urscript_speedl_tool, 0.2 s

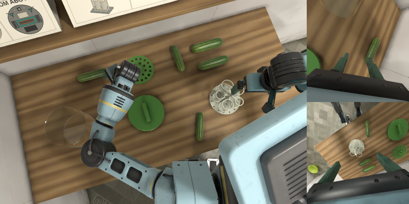R 323 746 182, 0 100 0, -100 0 0, 110. L -191 1011 279, -49 87 2, -49 -30 82, 56. Base. Camera 1118, 0 98 19, 100 0 0

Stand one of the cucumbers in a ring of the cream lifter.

speedl(in_tool([0.000, 0.000, 0.000, 0.00, 0.00, 0.00]), a=5) # right
rq_move(0) # right
speedl(in_tool([-0.069, 0.133, 0.128, 0.18, 0.63, 0.80]), a=5) # left
rq_move(126) # left
set_base([0.000, 0.000, 0.00])
